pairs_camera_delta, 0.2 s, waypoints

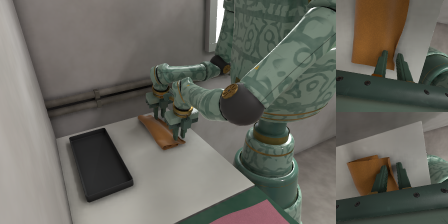R -38 14 1085, -6 74 67, 91 -23 35, 20. L 41 88 935, -6 74 67, 91 -23 34, 20. Base. Camera 548, -4 -88 -48

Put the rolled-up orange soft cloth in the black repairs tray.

R: position x=+0 y=+0 z=+0 rotation rx=-0.1 ry=+0.0 rz=+0.0 | L: position x=+0 y=+0 z=+0 | base forward=+0 left=+0 turn_left=+0.0
